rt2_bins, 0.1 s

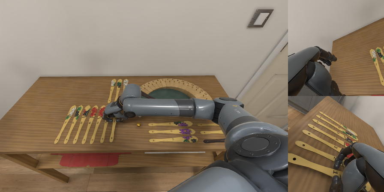R 517 -48 6, -5 2 -100, 62 78 -1, 6, tips 17 29 108, 25 59 108, 6 44 66, -13 42 58. L 516 320 295, 0 0 -100, -100 0 0, 96, tips 17 13 122, 29 -106 123, 6 -107 125, -18 -107 121. Base. Head -25 46. Camera 123 -34 569, 63 -29 -72, -42 -91 0

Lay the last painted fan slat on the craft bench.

0 128 128 126 128 128 128 255 128 128 128 128 128 128 128 128 128 128 128 128 128 128 128 128 128 128 0 128 128 128 128 128 128 128 128 128 128 128 128 128 128 128 128 128
